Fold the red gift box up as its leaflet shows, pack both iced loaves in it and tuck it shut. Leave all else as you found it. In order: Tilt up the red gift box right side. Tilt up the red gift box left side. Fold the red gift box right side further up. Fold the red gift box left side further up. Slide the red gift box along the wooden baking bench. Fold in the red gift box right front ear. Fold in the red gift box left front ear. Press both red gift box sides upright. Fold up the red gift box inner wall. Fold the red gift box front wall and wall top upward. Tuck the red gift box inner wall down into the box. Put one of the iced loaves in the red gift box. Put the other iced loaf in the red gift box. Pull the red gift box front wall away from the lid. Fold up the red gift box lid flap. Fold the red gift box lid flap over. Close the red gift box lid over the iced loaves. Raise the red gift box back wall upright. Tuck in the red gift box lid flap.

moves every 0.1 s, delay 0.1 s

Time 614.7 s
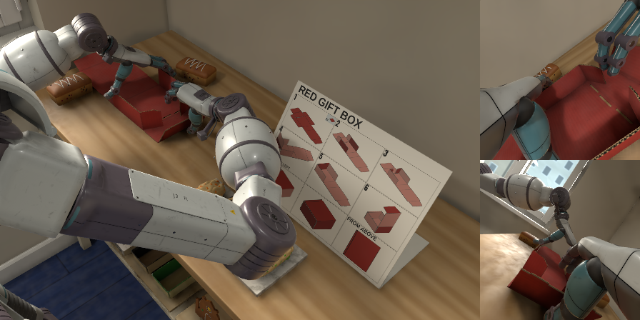C543 R458718536461582542445443561087t521505653i530612655m506612654e507674389 L422721570498600498421497439119t518545629i537329624m508325633e304691505

Li500502502m500497498
Lm500498499
Li499502502
R499501500 Li499502502m500498499
R495505502
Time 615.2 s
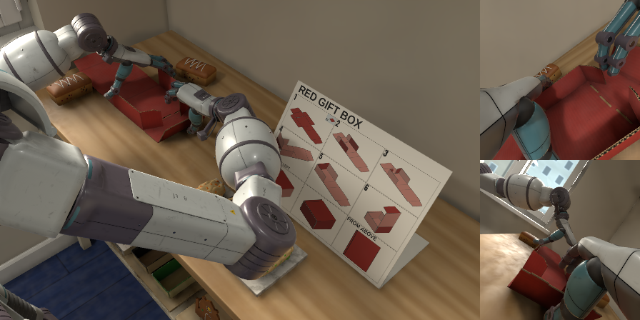C543 R458718536461582542445443561087t521505653i530612655m506612654e507674389 L422721570498600498421498439119t518545629i537330625m507320629e303691505

R492508505 L500504500
R490507508
R491502509
R493498507
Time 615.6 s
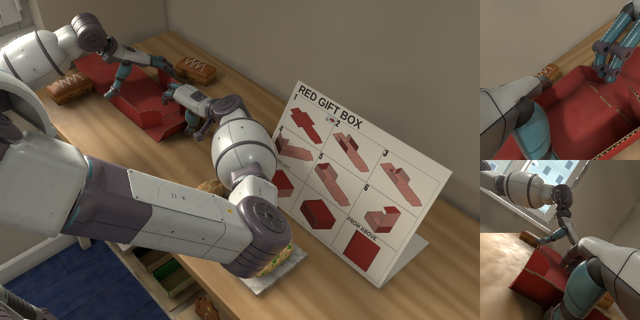C543 R454720538461582542445443561087t521505653i530612655m506612654e506676391 L422721570498600499421498439119t518545629i536331626m507318628e303692505

R496497505
R497494504501500501500
R497491504502500502500e500499501
R496489504502500502500
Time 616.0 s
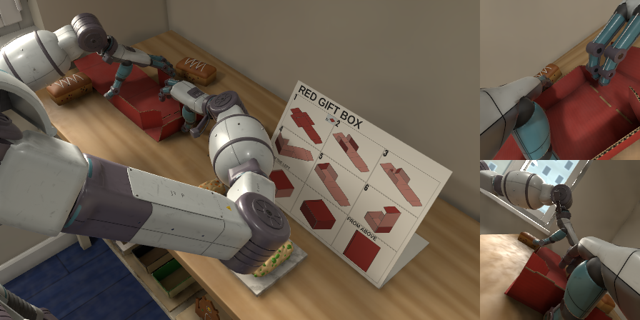C543 R453718540461581543446442561089t521503653i530612655m506612654e505676393 L422721570498600499421498439119t518545629i536331626m507318628e303692505

R496489505502500501500
R497493503t500503500 L500504500
hold
Rt501505501
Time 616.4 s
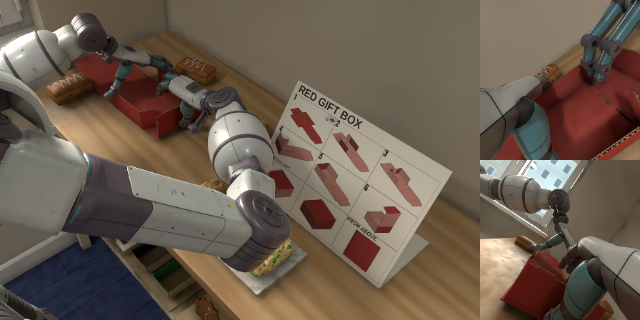C543 R451715541460580544446440559090t521501653i530612655m506612654e505675394 L422721570498600499421498439119t518545629i536330626m507318628e303691505

Rt501505501
R500501500t501506501 Li502496497m500496497
R504504496 L500503498i503496497
R508509491499500499500t501506500 L500501497i504496497m500496498
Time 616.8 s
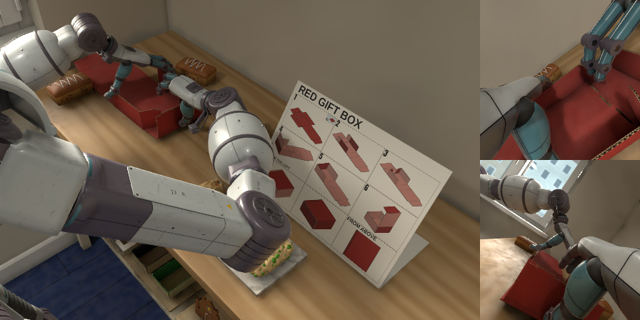C543 R452715541460580544446440559088t521503653i530612655m506612654e505675394 L422721570498600498421498439119t518545629i537328624m507316626e303691505

R511513489498501499500 Li503496496m500496498
R510514490498501499500 Li501496496m500497498
R506510493t499498500 Li499496496
Rt499496500 Li498499499
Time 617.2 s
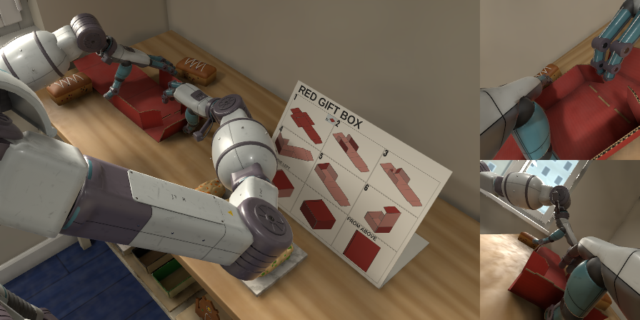C543 R456720537461581543446442561083t522508653i530612655m506612654e506676390 L422721569499600499421498439119t518545629i540323619m507311624e303692504

Li498501501
R500501501
Li499501501m499505507
R500501500 Li499501502
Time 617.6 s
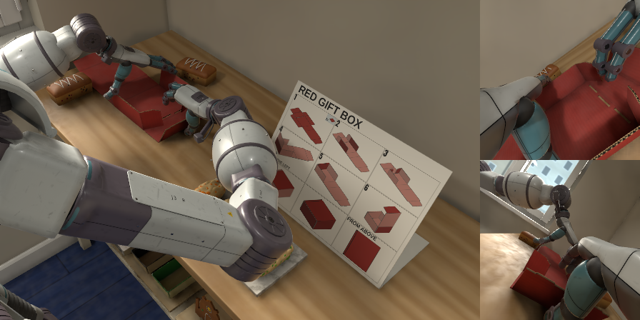C543 R456720537461582543446442561087t521505653i530612655m506612654e506676389 L422721570499600499421498439119t518545629i538322619m507311623e303692504

hold
Li499502503m499503505
Lm499505507
Li500501500
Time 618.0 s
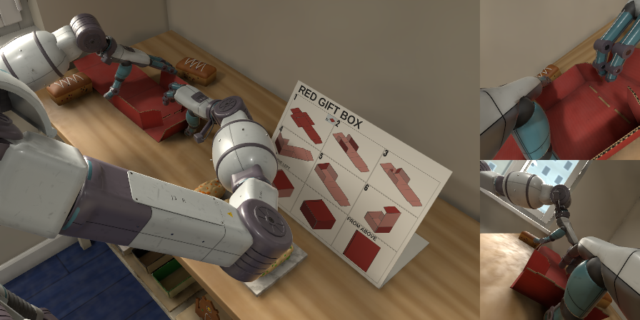C543 R456720536461582543446442561087t521505653i530612655m506612654e506676389 L422720570499600499421499439119t518545629i537323620m506314629e303692504

Li501497495m499503504
hold
Li500499499m501493491
Lm502492489
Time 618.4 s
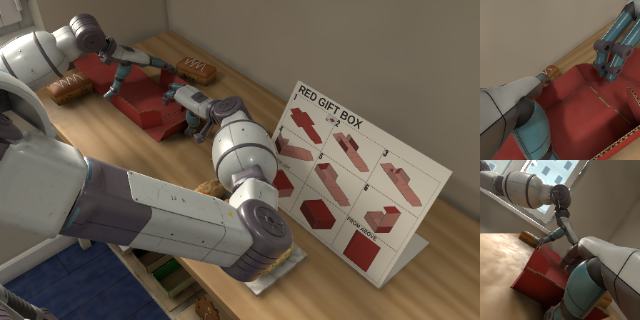C543 R456720536461582543446442561087t521505653i530612655m506612654e506676389 L422720570500600500421500439119t518545629i538321616m506314630e302692504

Li500502503m502492490
Lm500498498
Lm499503504
Lm499504505
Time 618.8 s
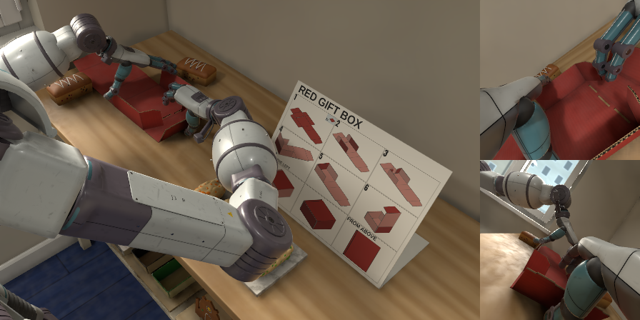C543 R456720536461582543446442561087t521505653i530612655m506612654e506676389 L422721569499600499421498439119t518545629i538323619m507306620e303692504

Lm499503504
R499501501
R496501504 L501503499m500501501
R493502506 L501504498
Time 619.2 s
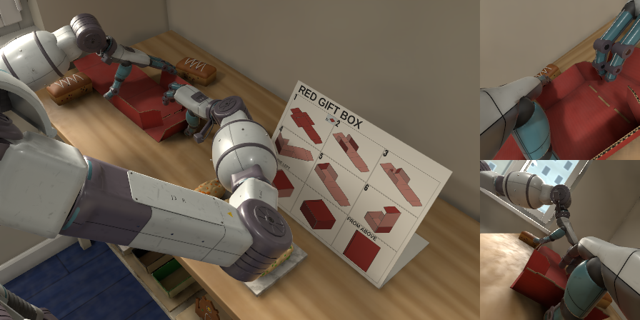C543 R455720537461582543446442561087t521505653i530612655m506612654e506676390 L422721569499600499421498439119t518545629i538323619m506310625e303692504

R492502507
R494501507e501497508 Lm501501501
R495498506e502495507 Lm501502503
R496496505e501497506
